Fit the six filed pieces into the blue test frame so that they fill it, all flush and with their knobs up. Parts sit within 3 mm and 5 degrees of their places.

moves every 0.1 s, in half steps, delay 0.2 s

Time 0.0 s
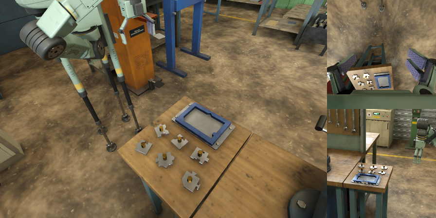C545 R467570427500600500579500561120e399548383

hold
B504500500
B514500500
B528500500
B540500500
B551500500
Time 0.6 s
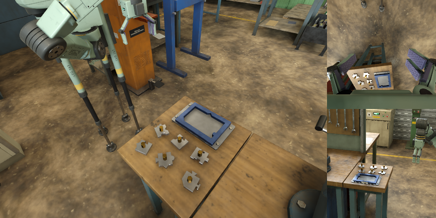C545 R469570424500600500579500561120e401548381

B557500500
B561500500
B560500500
B557500500
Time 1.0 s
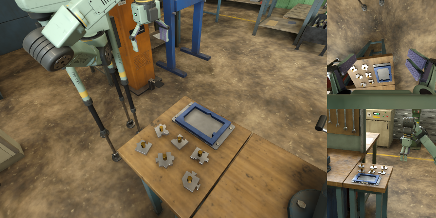C545 R483570406500600500579500561120e413548364

B551500501
B541500501
B529500500
B515500500
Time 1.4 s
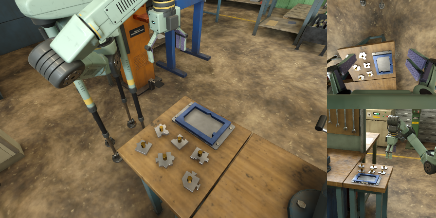C545 R498570387500600500579500561120e429548345

hold
hold
hold
hold
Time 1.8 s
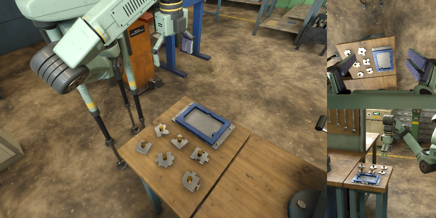C545 R502570382500600500579500561120e434549338

hold
hold
R498510490500498500500
R496520479
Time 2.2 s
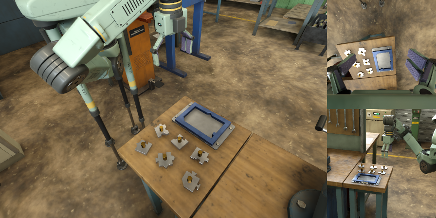C545 R502570383500600500579500561120e434548338

R494532467500496500500
R491540457500494500500
R489546453500494500500e456522490
R491546454500494500500e451512497
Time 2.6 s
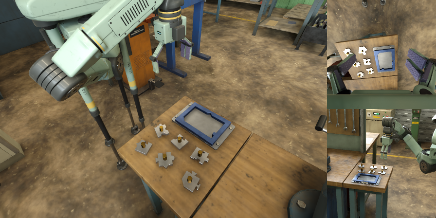C545 R501575377500600500578500563120e432553336

R491540460500494500500
R492534465500494500500e470514496
R494526475e469496503
R497514485e478490505
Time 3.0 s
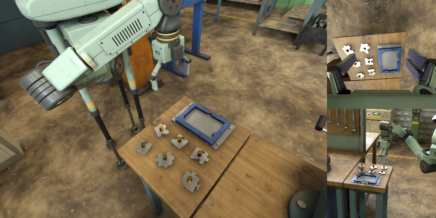C545 R499585368500600501574500567120e424558334

R499508492
hold
hold
hold
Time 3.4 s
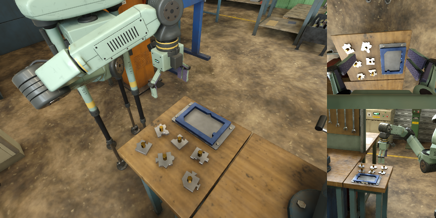C545 R498588364500600500574500567120e419558334

hold
R498504496500504500500
R495508493500512500500
R490512487500522500500
R489516481500528500500
R488520480500532500500
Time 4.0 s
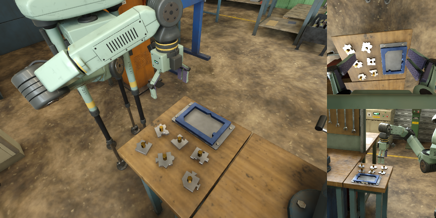C545 R498589364500600500577500564120e418558334

R488518480500532500500
R488518480500532500500
R487518482500532500500
R488518480500532500500e473492511
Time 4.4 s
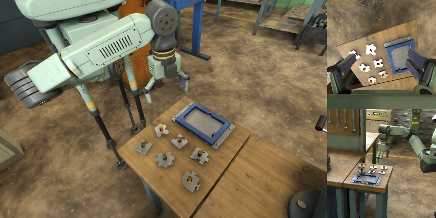C545 R495593360500600500589500545120e412558335

R488518480500530500500
R488518480500530500500
R488518480498532499500
R488520480500532500500
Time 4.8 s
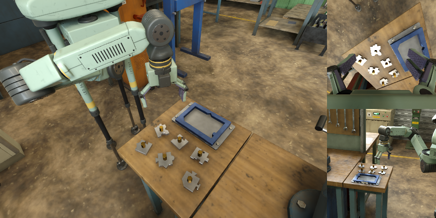C545 R492597355500600500597500522120e407557337

R489518481500530500500
R491516482500526500500
R491514485500524500500
R493510489500518500500
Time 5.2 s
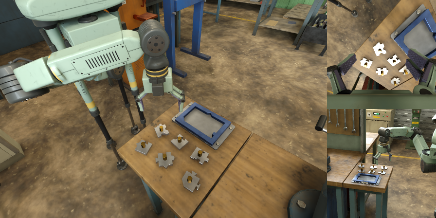C545 R490601351500600500600500499120e402557339

R495506493500510500500
R497502497500504500500
R498500499
hold
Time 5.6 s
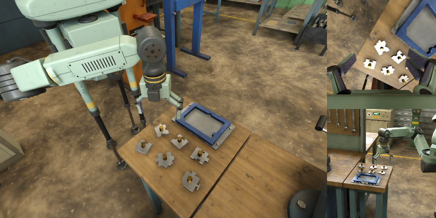C545 R489603348500600500599500485120e400557340

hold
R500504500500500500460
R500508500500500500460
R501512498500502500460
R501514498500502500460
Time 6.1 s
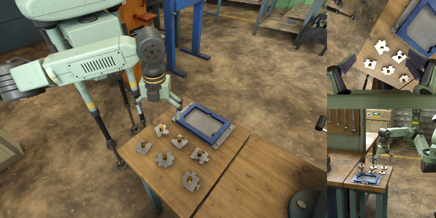C545 R488603348500600500599500485119e400557340

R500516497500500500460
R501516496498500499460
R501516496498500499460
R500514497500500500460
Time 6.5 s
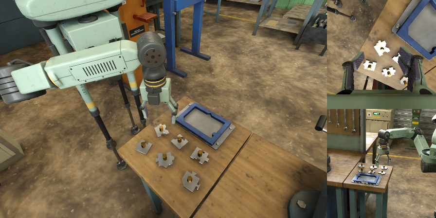C545 R488606348500600500599500484083e399558339

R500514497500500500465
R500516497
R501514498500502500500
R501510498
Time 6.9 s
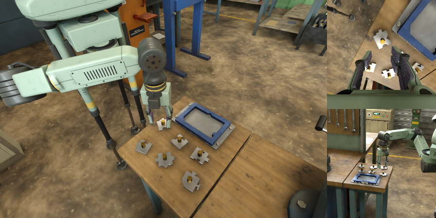C545 R488610347500600500599500484046e399560339

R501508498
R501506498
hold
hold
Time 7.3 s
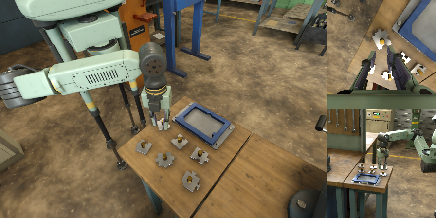C545 R489612347500600500599500483030e399561338

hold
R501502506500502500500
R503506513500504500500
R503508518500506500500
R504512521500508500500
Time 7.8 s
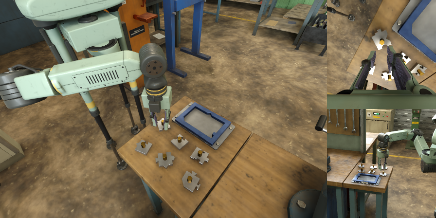C545 R489613347500600500598500483030e399561338

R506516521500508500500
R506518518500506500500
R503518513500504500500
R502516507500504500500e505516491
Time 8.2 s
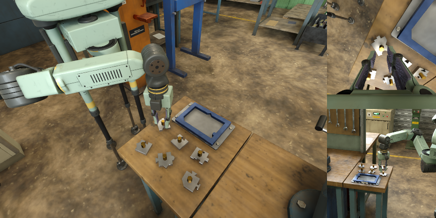C545 R490615351500600500597500477030e401560338

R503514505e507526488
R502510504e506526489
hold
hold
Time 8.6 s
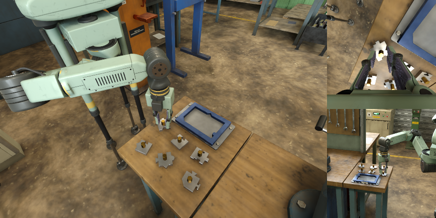C545 R491619353500600500597500475030e402563336

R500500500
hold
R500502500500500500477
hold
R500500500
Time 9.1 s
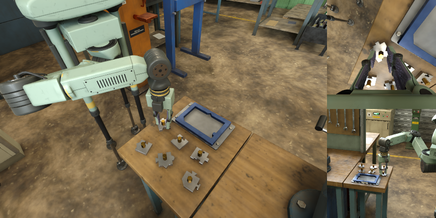C545 R491620353500600500597500475030e402565336

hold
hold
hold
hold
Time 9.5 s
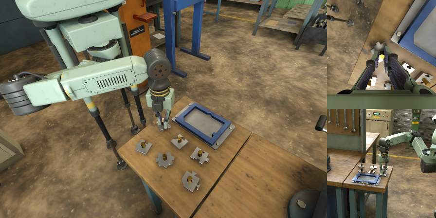C545 R491620353500600500597500475013e402565336

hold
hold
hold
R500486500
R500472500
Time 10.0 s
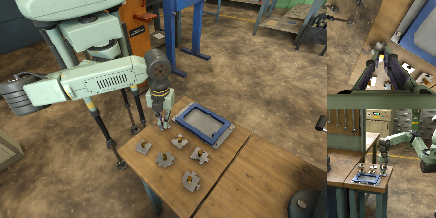C545 R491620353500600500597500475012e402565336

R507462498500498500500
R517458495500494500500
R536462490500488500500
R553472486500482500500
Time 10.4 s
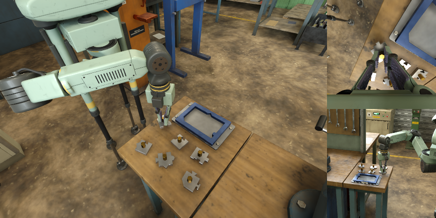C545 R492614353500600500597500476012e403563336

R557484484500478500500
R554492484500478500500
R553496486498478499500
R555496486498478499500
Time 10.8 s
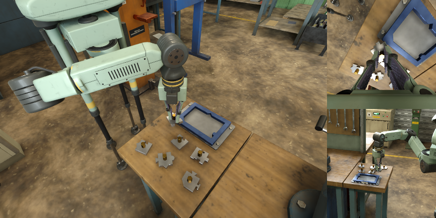C545 R502608350500600500599500490012e413561334

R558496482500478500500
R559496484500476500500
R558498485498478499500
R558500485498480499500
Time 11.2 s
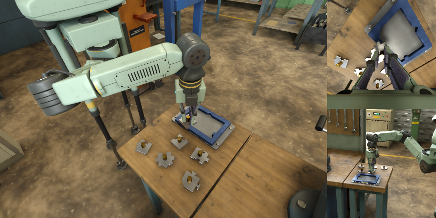C545 R515608347499600500600501507012e426562332

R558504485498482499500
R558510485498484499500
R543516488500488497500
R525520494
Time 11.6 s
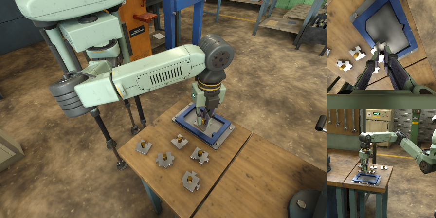C545 R528608343499600500598501522012e438564332

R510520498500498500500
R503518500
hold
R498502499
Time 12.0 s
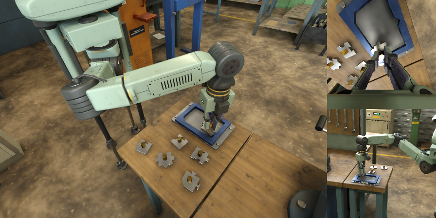C545 R533613342500600500597500526012e444566332

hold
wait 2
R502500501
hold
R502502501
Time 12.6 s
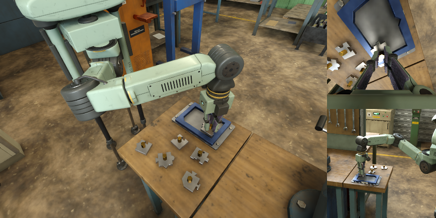C545 R532614342500600500597500526012e444567331

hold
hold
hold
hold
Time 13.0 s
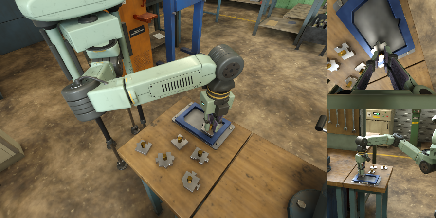C545 R533614342500600500597500526012e444567331

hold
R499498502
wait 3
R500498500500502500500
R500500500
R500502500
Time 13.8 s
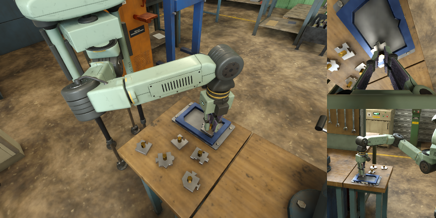C545 R533614343500600500597500526012e444567331

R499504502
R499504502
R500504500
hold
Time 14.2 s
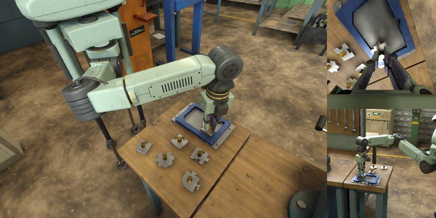C545 R532615343500600500597500525012e444568331

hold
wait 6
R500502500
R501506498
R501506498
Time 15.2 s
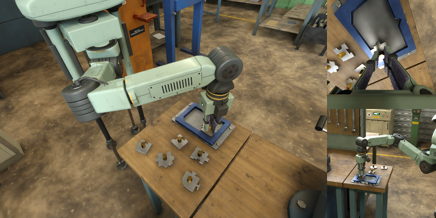C545 R533616343500600500597500525012e444568331

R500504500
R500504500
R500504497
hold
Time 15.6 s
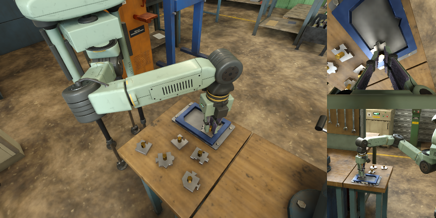C545 R533617342500600500597500525012e444569331

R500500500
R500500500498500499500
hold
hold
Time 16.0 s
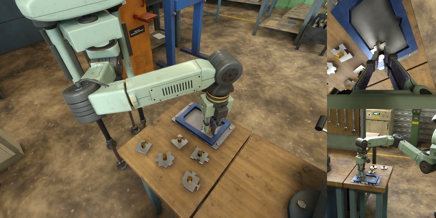C545 R533618342500600500597500525012e444569331

R500500500
R500502500
hold
R500504500500500500516
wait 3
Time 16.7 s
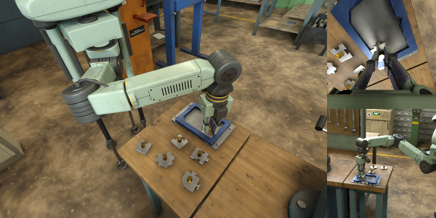C545 R533618342500600500597500525014e444569331

hold
hold
R500492500
R500480500
